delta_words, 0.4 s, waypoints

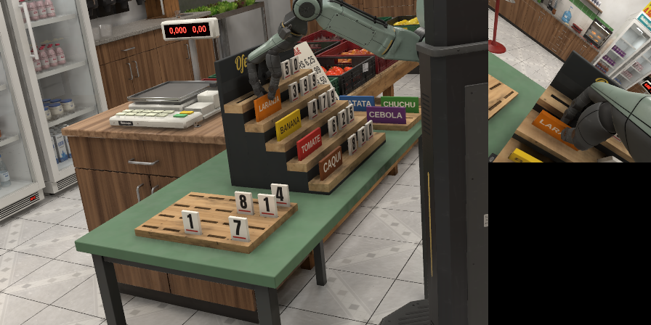R 14 372 1647, -4 100 1, -83 -4 55, 3, tips 19 45 149, 31 66 150, 8 67 150, -13 51 67. Base. Camera 1391, -4 32 95, 99 13 0

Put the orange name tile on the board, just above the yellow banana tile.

R right 0 open 2t500499500i500501500m500501500r500500500 B500500500
